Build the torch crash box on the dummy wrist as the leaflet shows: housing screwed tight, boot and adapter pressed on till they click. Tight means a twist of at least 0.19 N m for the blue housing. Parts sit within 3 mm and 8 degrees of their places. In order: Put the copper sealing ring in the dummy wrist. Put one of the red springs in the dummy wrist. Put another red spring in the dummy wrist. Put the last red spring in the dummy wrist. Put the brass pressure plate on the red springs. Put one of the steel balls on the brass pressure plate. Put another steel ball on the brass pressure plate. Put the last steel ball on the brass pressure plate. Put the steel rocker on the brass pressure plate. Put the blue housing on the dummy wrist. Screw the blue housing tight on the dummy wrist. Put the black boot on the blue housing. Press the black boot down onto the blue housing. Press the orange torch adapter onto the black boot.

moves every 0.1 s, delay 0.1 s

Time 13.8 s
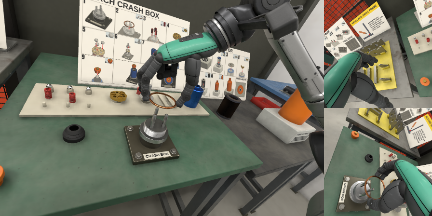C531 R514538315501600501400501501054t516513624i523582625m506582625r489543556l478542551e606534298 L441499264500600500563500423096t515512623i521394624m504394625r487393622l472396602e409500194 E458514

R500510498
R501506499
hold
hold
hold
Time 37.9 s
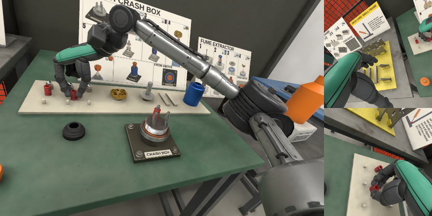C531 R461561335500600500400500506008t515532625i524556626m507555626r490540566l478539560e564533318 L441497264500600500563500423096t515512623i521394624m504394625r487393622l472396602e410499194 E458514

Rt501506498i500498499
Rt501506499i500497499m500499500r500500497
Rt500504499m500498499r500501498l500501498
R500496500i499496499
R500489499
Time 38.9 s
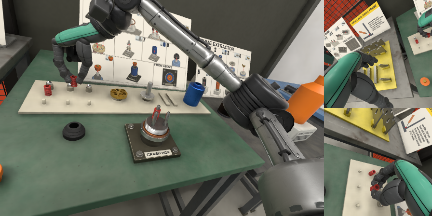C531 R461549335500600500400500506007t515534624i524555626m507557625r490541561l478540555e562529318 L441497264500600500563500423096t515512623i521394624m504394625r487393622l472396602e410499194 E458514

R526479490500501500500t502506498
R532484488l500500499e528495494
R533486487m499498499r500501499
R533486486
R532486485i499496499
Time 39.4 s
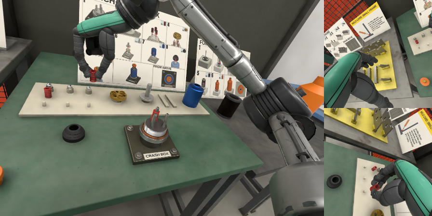C531 R474541330500600500400500507007t515534624i524555626m507557625r490541560l478540554e573528316 L441498264500600500563500423096t515512623i521394624m504394625r487393622l472396602e410500194 E458514

R532484486r500500499
R534486485
R536490485
R535494485
R535496486
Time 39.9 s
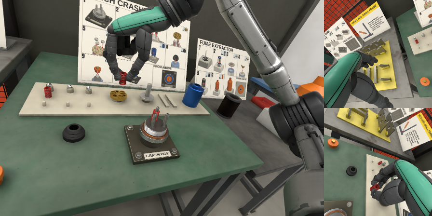C531 R494534322500600500400500507007t515535624i524556626m506556625r490542559l478540554e587529311 L441499264500600500563500423096t515512623i521394624m504394625r487393622l472396602e410500194 E458514

R535497487
R536498488
R536499487
R532502488
R526506490
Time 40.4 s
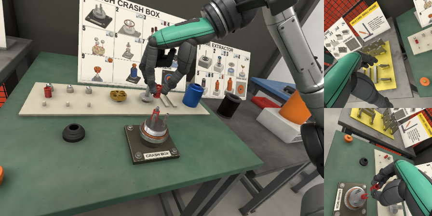C531 R512533315500600500400500507006t515535624i524556626m506556625r490542559l478540554e602532301 L441499264500600500563500423096t515512623i521394624m504394625r487393622l472396602e410500194 E458514

R517510494
R507512498
R501510500i498495498m500498500
hold
hold
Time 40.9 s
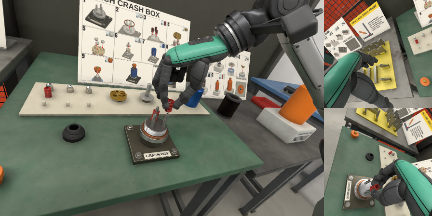C531 R518538313500600500400500507006t515534624i524555626m506556625r490542559l478540554e610535294 L441499264500600500563500423096t515512623i521394624m504394625r487393622l472396602e410500194 E458514

hold
R501500500
R501501500
R501502500
R501503500
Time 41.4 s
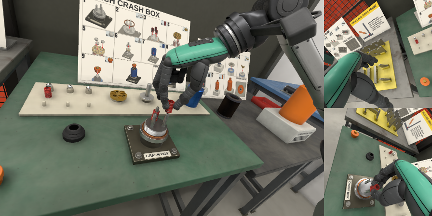C531 R518539313500600500400500507007t515534624i523555626m506556625r490542559l478540554e610535293 L441499264500600500563500423096t515512623i521394624m504394625r487393622l472396602e410500194 E458514

R501504500
R501506499t500506499
R500506499
R500506500
R500505500e501504499
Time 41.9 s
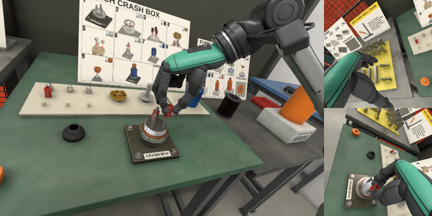C531 R518542313500600500400500507007t515534624i523555626m506556625r490542559l478540554e611536292 L441499264500600500563500423096t515512623i521394624m504394625r487393622l472396602e410500194 E458514

R500504499
R500503500
R500502500
hold
hold
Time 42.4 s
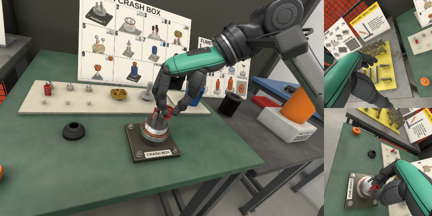C531 R519542312500600500400500507007t514534625i523555626m506556625r490542559l478540554e612536291 L441497264500600500563500423096t515512623i521394624m504394625r487393622l472396602e410499194 E458514

hold
R500500500t501504499i500497499m500499500
Rt500501500i500499500m500499500
Rt500499500i500501500m500501500
Rt500499500i499501500m500501500
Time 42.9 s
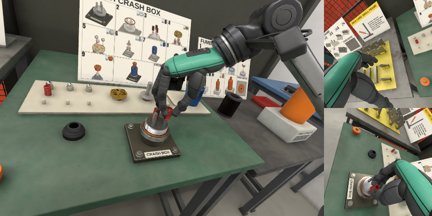C531 R519543312500600500400500507008t514533625i524556626m506556626r490542559l478540554e612536291 L441497264500600500563500423096t515512623i521394624m504394625r487393622l472396602e410499194 E458514

Rt500498500i499502500m500502500
Rt500497500i500503500m500503500
Rt500497500i500504500m500504500
Rt500499500i500505500r500500502l500500502
Rt501501500i500503500r500498503l501499503
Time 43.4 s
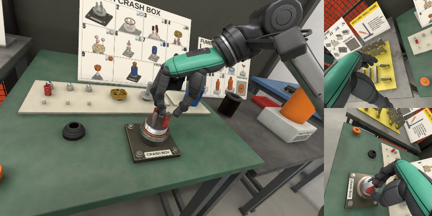C531 R519543312500600500400500507014t514530625i523559626m506560626r490542559l478540554e612536291 L441497264500600500563500423096t515512623i521394624m504394625r487393622l472396602e410499194 E458514

Rr500498503
R500498500m500501500r500499503l501499502
R500493500l500500502
R500489500
R500486500r500500502
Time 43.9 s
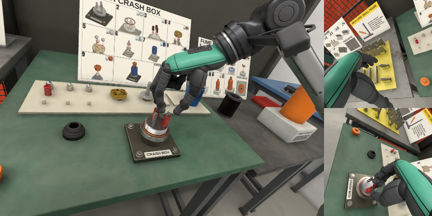C531 R519541312500600500400500507016t515531625i523562626m506562626r490540563l479539558e612535291 L441497264500600500563500423096t515512623i521394624m504394625r487393622l472396602e410499194 E458514

R500487500l500500501
R500492500r500500502
hold
R500499500
Ri501500500
R499500500t500498500i501502500m500503500
